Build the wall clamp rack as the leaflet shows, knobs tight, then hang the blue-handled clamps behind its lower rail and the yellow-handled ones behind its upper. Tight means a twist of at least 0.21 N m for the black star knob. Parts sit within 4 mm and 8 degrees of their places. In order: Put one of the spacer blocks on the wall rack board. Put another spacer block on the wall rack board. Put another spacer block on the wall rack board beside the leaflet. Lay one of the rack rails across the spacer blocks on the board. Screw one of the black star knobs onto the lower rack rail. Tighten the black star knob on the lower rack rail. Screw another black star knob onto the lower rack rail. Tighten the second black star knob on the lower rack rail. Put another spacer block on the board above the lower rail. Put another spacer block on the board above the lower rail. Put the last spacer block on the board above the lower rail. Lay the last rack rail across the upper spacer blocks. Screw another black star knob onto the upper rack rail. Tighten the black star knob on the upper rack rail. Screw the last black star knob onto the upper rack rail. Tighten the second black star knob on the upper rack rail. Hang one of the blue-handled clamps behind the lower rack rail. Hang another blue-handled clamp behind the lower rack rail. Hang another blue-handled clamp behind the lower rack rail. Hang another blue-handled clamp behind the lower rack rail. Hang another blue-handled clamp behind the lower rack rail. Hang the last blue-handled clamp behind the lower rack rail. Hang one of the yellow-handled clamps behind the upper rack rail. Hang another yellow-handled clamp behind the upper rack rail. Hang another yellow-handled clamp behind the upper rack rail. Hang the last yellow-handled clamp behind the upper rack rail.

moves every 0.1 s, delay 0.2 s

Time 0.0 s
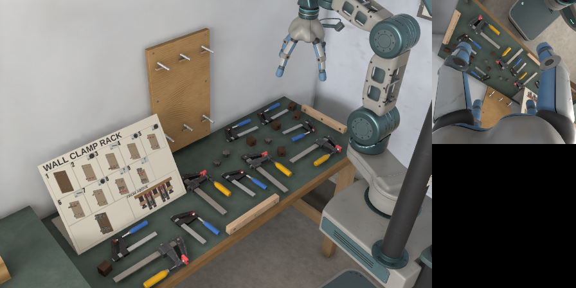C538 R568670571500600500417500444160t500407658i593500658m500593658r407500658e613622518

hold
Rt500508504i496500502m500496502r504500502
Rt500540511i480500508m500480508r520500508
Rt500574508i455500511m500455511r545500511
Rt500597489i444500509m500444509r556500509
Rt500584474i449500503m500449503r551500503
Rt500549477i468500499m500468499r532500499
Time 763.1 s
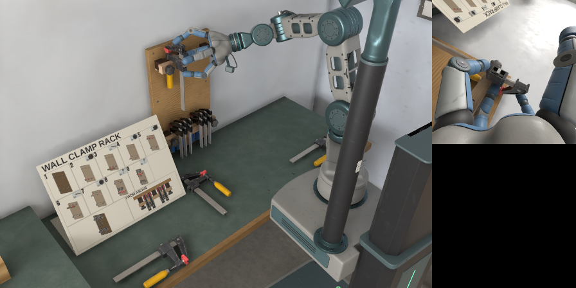C538 R473667576404524488473409533097t500439657i623500638m500555658r469500661e586628548

R500501500t500499500r499500499
Rt500508501m500501500r500500498
Rt500511501m500498500r500500498
hold
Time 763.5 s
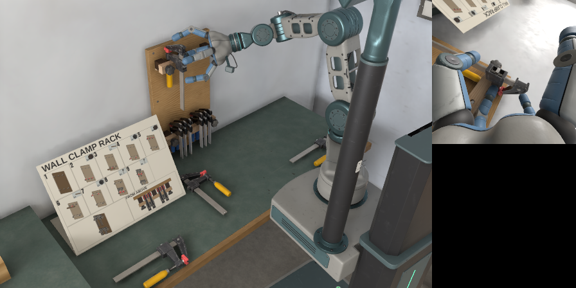C538 R473667576404524488473409533112t500433657i623500638m500564657r468500659e586628548

hold
Rr500500499
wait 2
R504498502
R509496503
R516494505
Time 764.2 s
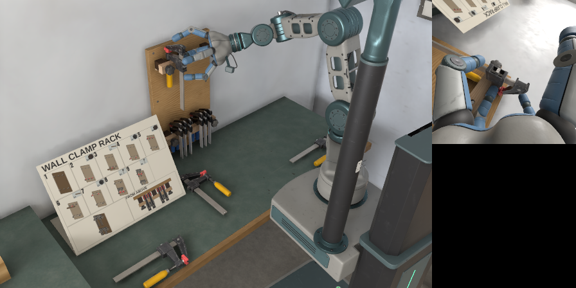C538 R473667576404524488473409533106t500437657i623500638m500562657r468500657e586628548

R519493505
R521491505
R521490505
R521490503
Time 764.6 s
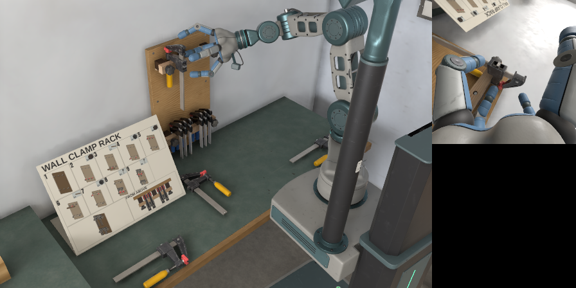C538 R481664579404524489473409533106t500437657i623500638m500562657r468500657e591627546

R520491503
R516492502
R511494502
R505497501
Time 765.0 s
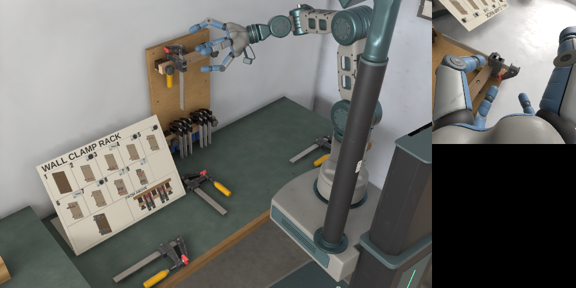C538 R489660580404524489473409533106t500437657i623500638m500562657r468500657e597626544

hold
hold
hold
R506500493500501499500t500501500i501500499m500499500r428500495
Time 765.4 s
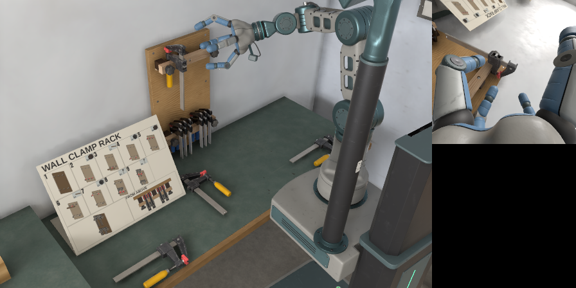C538 R491659580404524488473409533106t500437657i623500638m500562657r468500657e597626544

R513499485499501497500r414500486
R521498476499502495500
R524500471498503493500r466500483
R522501471497505490500r486500490
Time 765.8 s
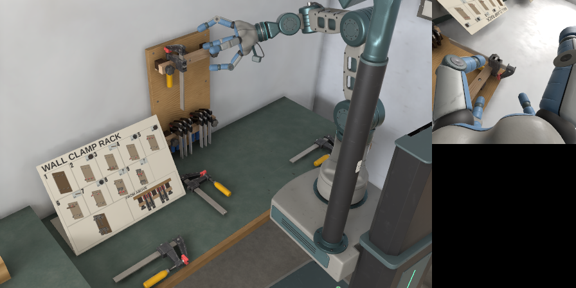C538 R497659573405529491470411535105t500438657i622500639m500562657r388500648e602625537

R517502476497506487500r490500492
R511507481497506485500
R507513484496507485500
R504520486496507485500
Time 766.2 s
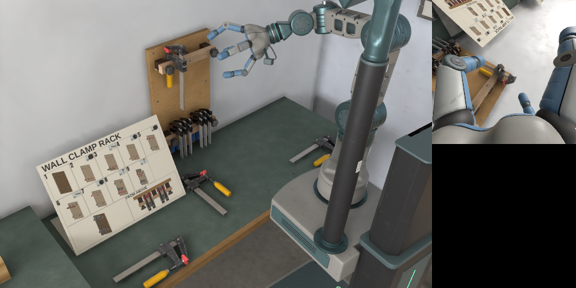C538 R503661564410543496459419541105t500438657i622500639m500562657r378500640e611624522

R503525487496507484500
R501530488496507484500
R500534488496508484500
R499537488497508485500
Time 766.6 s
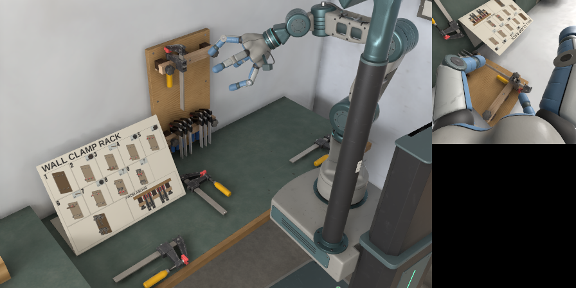C538 R505672558422562502447432551105t500438657i622500639m500562657r376500638e614626519

R497540489497507485500e493500514
R497541490496507485500
R497541490496507485500
R496541490497507486500
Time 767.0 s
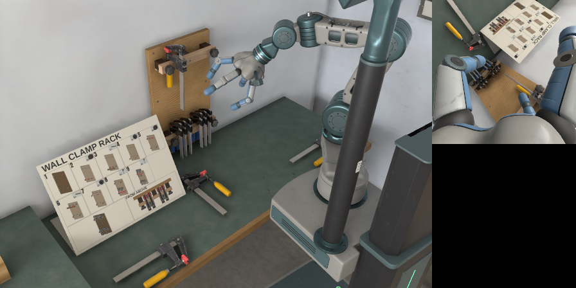C538 R505689554438578505440448561105t500438657i622500639m500562657r376500638e611626524

R496542490497507486500
R497542491497507486500
R497541490497507486500
R497541489497507486500
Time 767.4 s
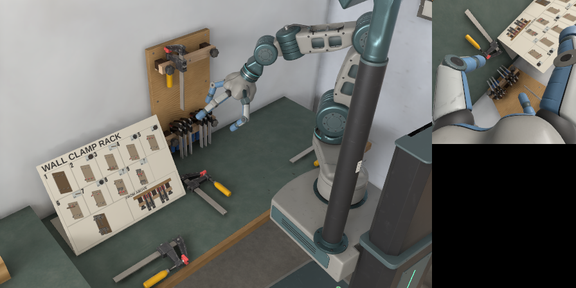C538 R504707550456589506438464570105t500438657i622500639m500562657r376500638e598625529

R497541489497506487500
R497541489497505489500
R497540488497505490500
R497540488498505491500
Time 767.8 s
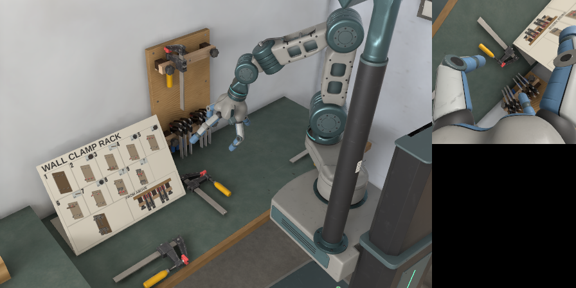C538 R503726545474596505439480577105t500438657i622500639m500562657r376500638e580624531

R496541488498504492500
R496541488498503493500
R496541489498504493500
R495541489498504492500
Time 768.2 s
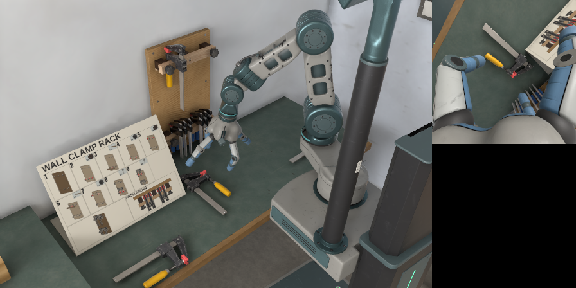C538 R502743540487599503443490581105t500438657i622500639m500562657r376500638e560627532

R495539489498504493500
R496532491498503495500
R498523493499502496500
R499512497
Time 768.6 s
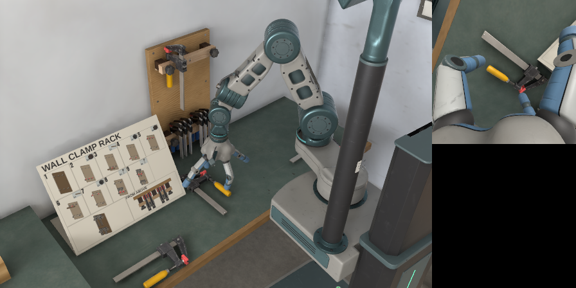C538 R500761535499600500447499585105t500438657i622500639m500562657r376500638e540634532

hold
hold
R500499500
hold
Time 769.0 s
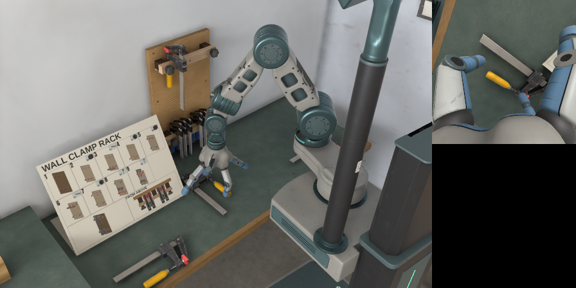C538 R500763535500600500448500585105t500438657i622500639m500562657r376500638e537636532

hold
R500503500
R500506500
R500510500
R500513499
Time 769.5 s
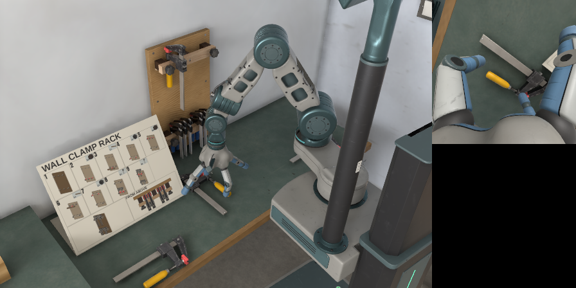C538 R499764534500600500447500585105t500438657i622500639m500562657r376500638e536636532

R500514499500499500500
R500514500
R500514500
R500514500
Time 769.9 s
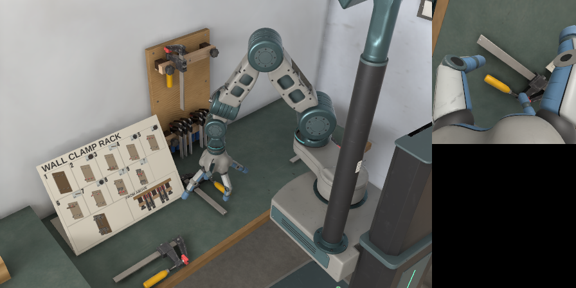C538 R499769534500600500447500585105t500438657i622500639m500562657r376500638e531640532

R500511500
R500508500
R500504500
hold
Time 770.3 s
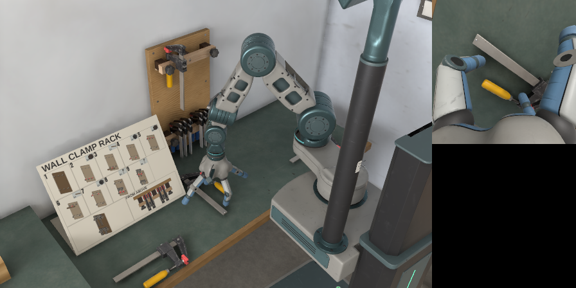C538 R499775534500600500447500585105t500438657i622500639m500562657r376500638e527643532

hold
R503500501
R506500502
R508500502
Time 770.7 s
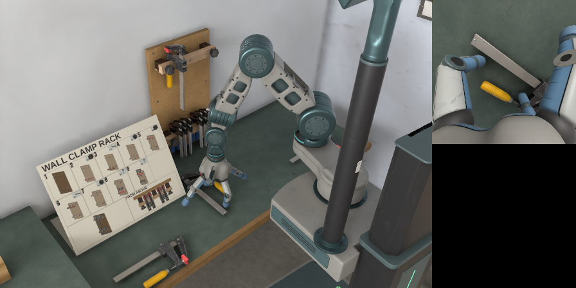C538 R499775534500600500447500585105t500438657i622500639m500562657r376500638e527643532

R508500502
R508500503
R509500503e508500503
R510500503
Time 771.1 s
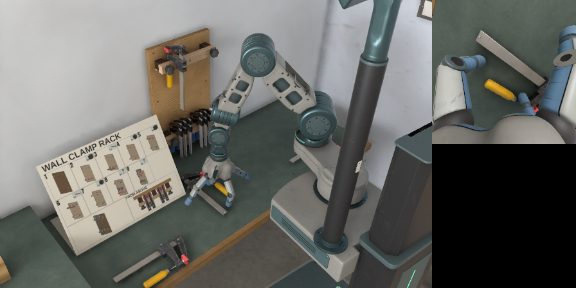C538 R503775535500600500447500585105t500438657i622500639m500562657r376500638e529643533

R512499503
R513500504
R513500504
R515500505
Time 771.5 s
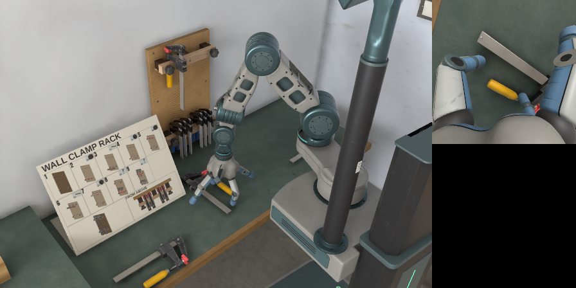C538 R507775537500600500446500584105t500438657i622500639m500562657r376500638e532642534

R515500505m500499500
R517500505
R517500505
R517500505
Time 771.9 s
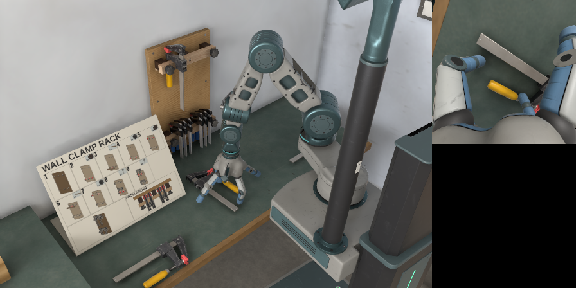C538 R513775538500600500446500584105t500438657i622500639m500562657r376500638e535641536

R517500505e515500505
R517500505e518501505
R517500505e517500504
R515500504e514500504
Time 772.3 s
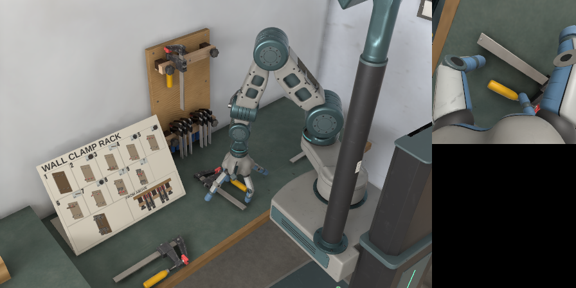C538 R520775540500600500446500584105t500438657i622500639m500562657r376500638e541641538

R513500504m500498500e512500504
R514500504e510500503
R512501503e509501503
R510500503e512500502
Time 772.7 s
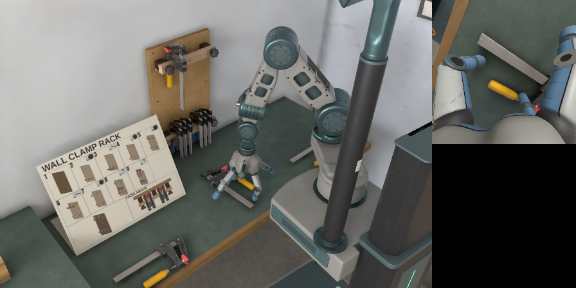C538 R527775542500600500446500584104t500438657i622500639m500562657r376500638e546640539

R510499503e509500502
R507501503e509501502
R506500502e507500502
R506500501e505501501
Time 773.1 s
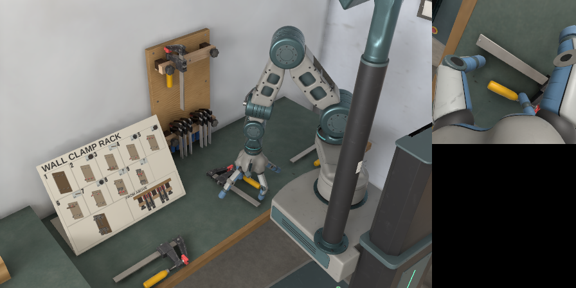C538 R531775543500600500447500584104t500438657i622500639m500561657r376500638e551641540

R503500501e505501500
hold
hold
R501500500m500500501
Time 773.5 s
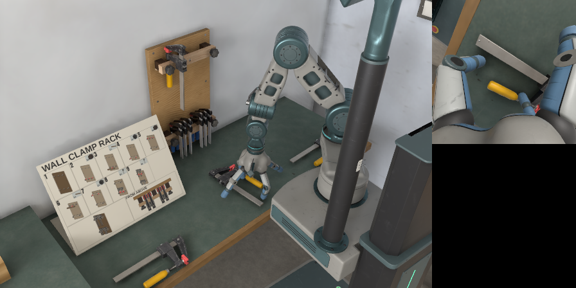C538 R532776544500600500446500584104t500438657i622500639m500561657r376500638e553641540

hold
hold
hold
R498495500e508497499
R496488500m500500499e515494498
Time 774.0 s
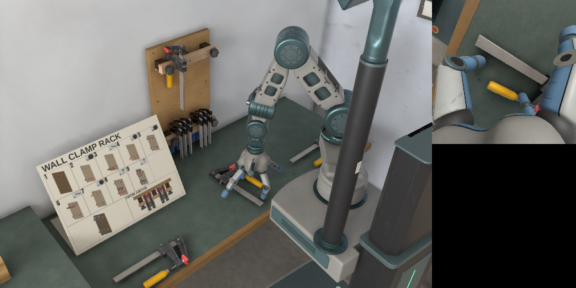C538 R533775544500600500447500585104t500438657i622500639m500561658r376500638e553641540

R494480503500502500500e518490498
R491477507500503500500
R486481512500504500500
R481488515500505499500
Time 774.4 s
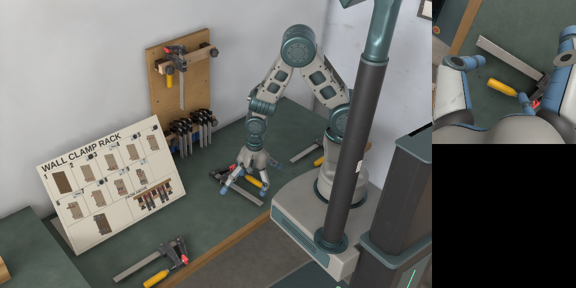C538 R531769544500600500448500585104t500438657i622500639m500561657r376500638e560637539

R475493515500506499500
R473496513500506499500
R473498512501506500500
R472499511501505500500
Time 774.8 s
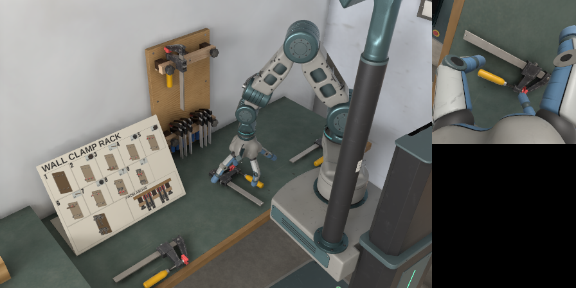C538 R521764551501600500456501590104t500438657i622500639m500561657r376500638e557637542

R471499509500504500500
R472499508500504500500
R478499506501503500500
R484500505501502500500
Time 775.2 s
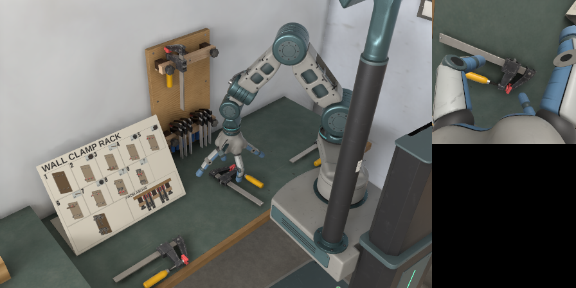C538 R510764555501600500461501592104t500438657i622500639m500561657r376500638e550641544

R492500503
R497500501
hold
hold
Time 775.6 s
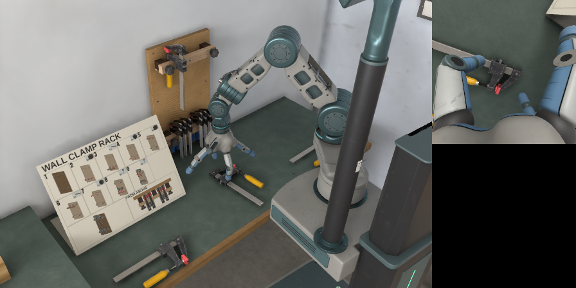C538 R504764557502600501464500593104t500438657i622500639m500561657r376500638e547642544

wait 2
R501501500
R501503500
R500505499
R500506499
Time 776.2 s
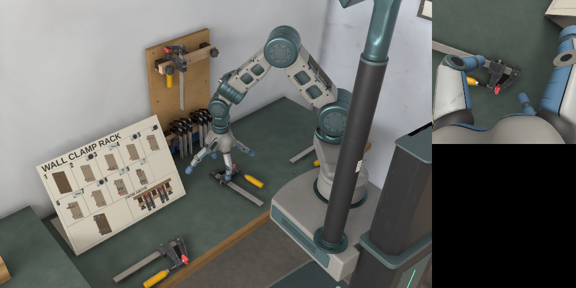C538 R504764557502600501464500593104t500438657i622500639m500561657r376500638e546642544

R500506500500501500500
R501506500
R500505500
R500505499
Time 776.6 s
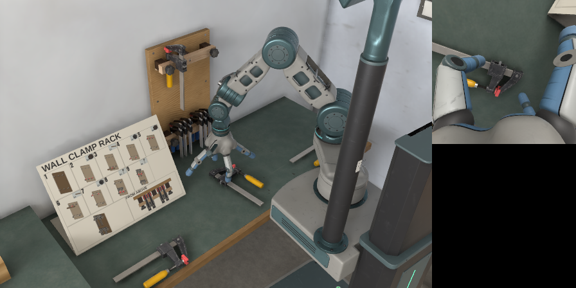C538 R504767557502600501465500594104t500438657i622500639m500561657r376500638e545644544

R500506500
R500506500
R500505500
R500505500
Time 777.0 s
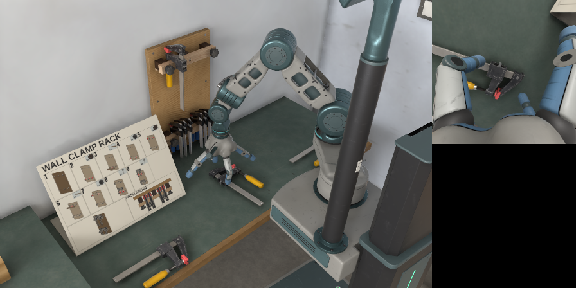C538 R505769557502600501465500594104t500438657i622500639m500561657r376500638e543645545

R501506500
R501506500
R500506500
R500505500
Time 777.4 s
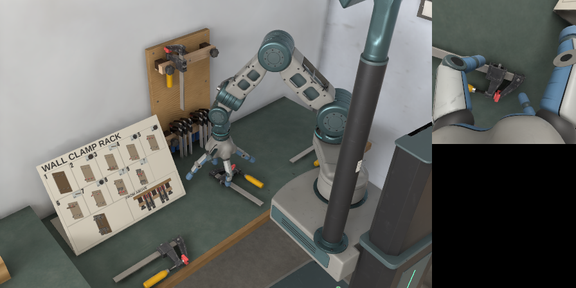C538 R505772557502600501465500594104t500438657i622500639m500561657r376500638e542646545

R500506500
R500505500
R500504500
R500503500
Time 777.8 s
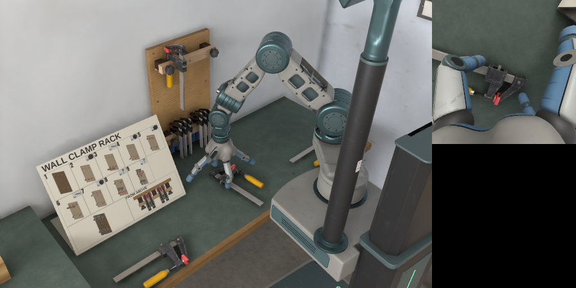C538 R505774557502600501465500594104t500438657i622500639m500561657r376500638e541648546

hold
R500502500
hold
R500501500
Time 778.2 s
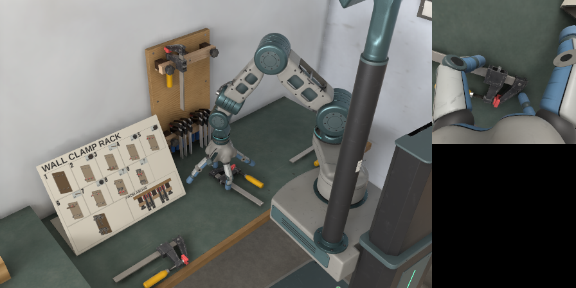C538 R505775557502600501465500594104t500438657i622500639m500561657r376500638e540649546

R500501500
hold
R500501500
hold
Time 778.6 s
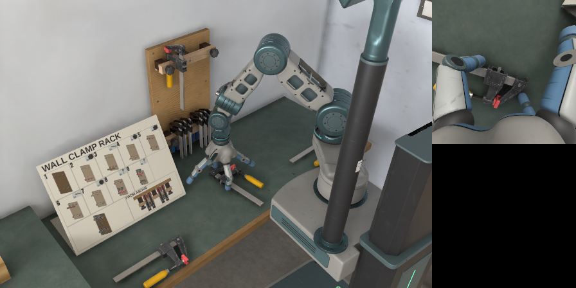C538 R505776557502600501465500594104t500438657i622500639m500561657r376500638e540649546

R500501500
hold
R500501500
hold
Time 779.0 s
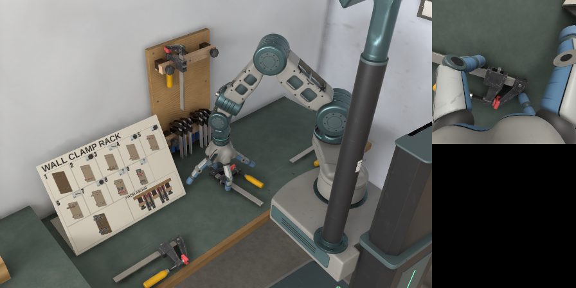C538 R505776557502600501465500594104t500438657i622500639m500561657r376500638e540649546

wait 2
R501500499t500506500m500495500
hold
Rt500506500m500495500
R501500500t500505500m500495500
